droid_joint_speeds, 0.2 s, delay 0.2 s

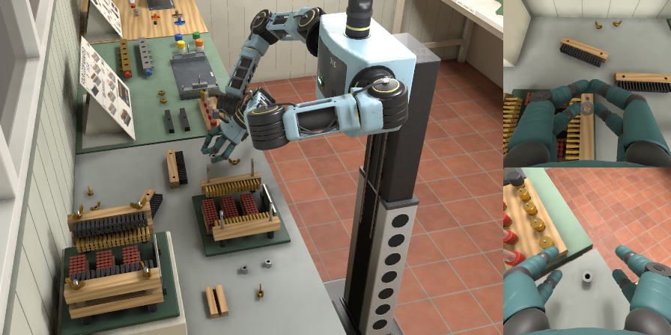R joints 45 71 -91 110 -130 101 81, 254 -452 68, -36 -61 -71, -86 50 0, 71, tips 19 -44 131, 19 44 131, -19 44 131, -19 -44 131. L joints 80 -6 -109 96 35 -89 -157, 439 -110 186, 71 -1 -70, -1 -100 0, 0, tips 19 9 128, 19 -4 126, -19 -15 130, -19 15 130. Torso joints 862. Base. Camera 632 1227 1115, -19 -78 -59, -97 24 -1

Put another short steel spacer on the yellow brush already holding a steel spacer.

[-0.11, -0.18, -0.04, -0.29, -0.07, -0.17, 0.01, 0.65, 0.000, 0.010, 0.001, 0.000, -0.034, 0.001, 0.000, -0.034, 0.001, 0.000, 0.034, 0.001, -0.03, 0.00, -0.04, -0.10, -0.03, 0.09, -0.02, 1.00, 0.000, 0.014, 0.004, 0.000, 0.000, 0.005, 0.000, -0.010, 0.005, 0.000, 0.014, 0.009, 0.000, 0.000, 0.000, 0.00]
